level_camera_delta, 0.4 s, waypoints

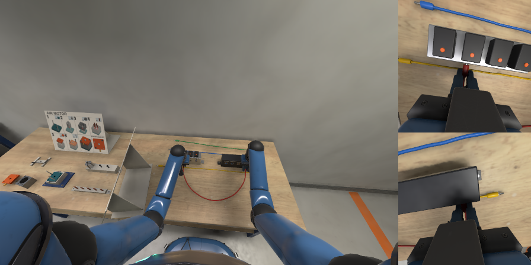R 296 788 427, 0 100 0, 100 0 -8, 13. L -103 785 459, 2 97 25, 100 0 -9, 13. Base. Camera 843, 0 73 69, 100 0 0

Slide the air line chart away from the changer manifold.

R500499507501500500487 L501500508501500500487 B500500500
